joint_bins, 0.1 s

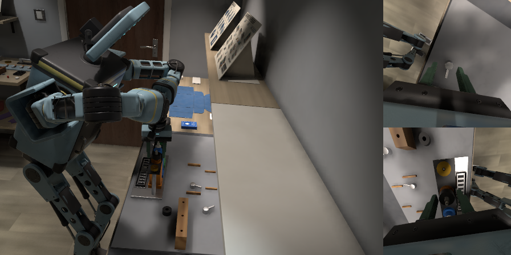R joints 141 29 -117 120 -75 67 154, 401 -104 171, 0 1 -100, -95 -32 -1, 46. L joints 110 44 -107 139 76 -85 30, 295 188 59, -6 12 -99, 92 40 -1, 47. Torso joints 431. Base. Camera 692 -1065 831, -15 87 -47, 97 21 8

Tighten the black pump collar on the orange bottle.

126 129 131 128 126 131 86 107 128 128 128 128 128 128 128 110 128 128 128 128
